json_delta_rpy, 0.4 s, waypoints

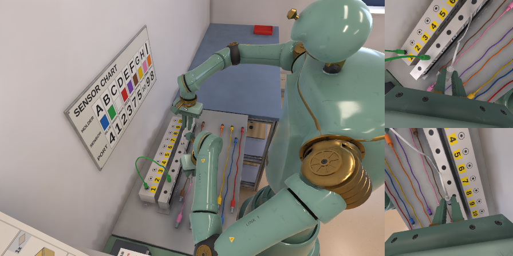R 486 -103 140, 6 12 -99, 99 -12 5, 12. L 420 105 112, 33 -8 -94, -84 -48 -25, 14. Base. Camera 269 549 836, 20 -67 -72, -97 -24 -5

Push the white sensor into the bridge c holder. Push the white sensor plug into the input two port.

{"right": {"position": {"x": 41.4, "y": 76.4, "z": -2.1}, "rotation": {"roll": 16.2, "pitch": -2.2, "yaw": -2.7}, "grip": 0.00}, "left": {"position": {"x": 4.1, "y": -8.2, "z": 3.8}, "rotation": {"roll": -12.8, "pitch": -7.1, "yaw": 8.8}, "grip": 0.00}, "base": {"forward": 0.3, "left": -0.2, "turn_left": 0.0}}
